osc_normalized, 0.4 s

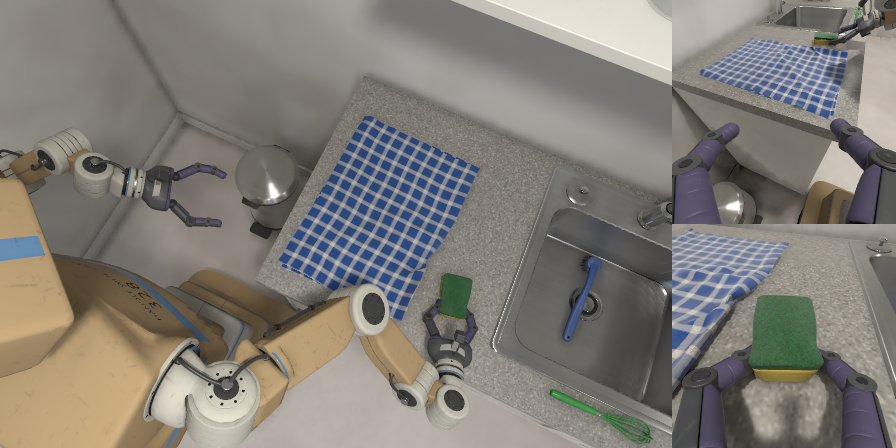R 363 -588 928, 86 16 -49, 18 -98 0, 38, tips 0 -28 146, 0 26 147. L 336 -27 1055, 37 -80 -47, -91 -42 0, 92, tips 0 55 146, 0 -54 147. Camera 142 -389 1956, 27 12 -96, 43 -90 1

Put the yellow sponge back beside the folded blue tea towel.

[0.000, 0.000, 0.000, 0.000, 0.000, 0.000, -0.03, 0.000, -0.120, 0.000, 0.000, 0.143, 0.006, 0.000, 0.000, 0.000, 0.000, 0.000, 0.000, -0.47, 0.000, 0.000, 0.000, 0.000, 0.000, 0.000]
